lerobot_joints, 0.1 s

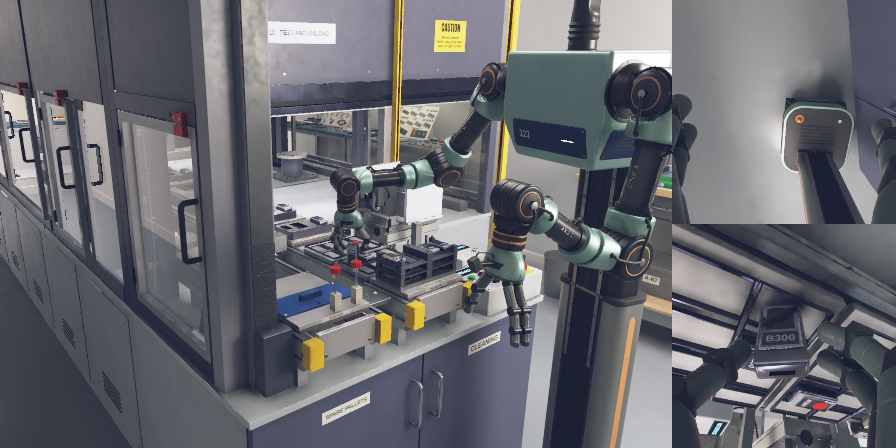R joints 3 36 86 23 -101 42, 380 -510 212, -21 -22 -95, 69 -72 1, 48, tips 0 -33 146, 12 32 147, -12 32 147. L joints 2 -2 120 -3 -114 89, 428 230 310, 13 1 -99, 2 -100 0, 126, tips 0 75 145, 12 -74 147, -12 -74 147. Torso joints 931. Base. Camera 1089 1023 798, -38 -88 -29, -92 39 0
{"right_j1.pos": 2.9, "right_j2.pos": 36.2, "right_j3.pos": 85.8, "right_j4.pos": 22.7, "right_j5.pos": -101.0, "right_j6.pos": 42.4, "right_grip.pos": 38, "right_thumb_x.pos": 0.0, "right_thumb_y.pos": -33.1, "right_thumb_z.pos": 145.5, "right_index_x.pos": 11.5, "right_index_y.pos": 31.9, "right_index_z.pos": 146.6, "right_middle_x.pos": -11.5, "right_middle_y.pos": 32.4, "right_middle_z.pos": 147.0, "left_j1.pos": 2.2, "left_j2.pos": -2.4, "left_j3.pos": 119.8, "left_j4.pos": -3.0, "left_j5.pos": -114.4, "left_j6.pos": 89.4, "left_grip.pos": 100, "left_thumb_x.pos": 0.0, "left_thumb_y.pos": 75.1, "left_thumb_z.pos": 145.4, "left_index_x.pos": 11.5, "left_index_y.pos": -74.1, "left_index_z.pos": 146.5, "left_middle_x.pos": -11.5, "left_middle_y.pos": -74.1, "left_middle_z.pos": 146.5, "t1.pos": 930.9, "forward.pos": 0.0, "left.pos": 0.0, "turn_left.pos": 0.0}

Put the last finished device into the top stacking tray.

{"right_j1.pos": 8.6, "right_j2.pos": 28.3, "right_j3.pos": 80.4, "right_j4.pos": 5.6, "right_j5.pos": -107.4, "right_j6.pos": 37.6, "right_grip.pos": 38, "right_thumb_x.pos": 0.0, "right_thumb_y.pos": -33.3, "right_thumb_z.pos": 145.5, "right_index_x.pos": 11.5, "right_index_y.pos": 32.0, "right_index_z.pos": 146.5, "right_middle_x.pos": -11.5, "right_middle_y.pos": 32.5, "right_middle_z.pos": 146.9, "left_j1.pos": 2.2, "left_j2.pos": -2.4, "left_j3.pos": 119.8, "left_j4.pos": -2.9, "left_j5.pos": -114.4, "left_j6.pos": 89.4, "left_grip.pos": 100, "left_thumb_x.pos": 0.0, "left_thumb_y.pos": 75.2, "left_thumb_z.pos": 145.4, "left_index_x.pos": 11.5, "left_index_y.pos": -74.1, "left_index_z.pos": 146.5, "left_middle_x.pos": -11.5, "left_middle_y.pos": -74.1, "left_middle_z.pos": 146.5, "t1.pos": 930.9, "forward.pos": -0.1, "left.pos": 0.0, "turn_left.pos": 0.0}
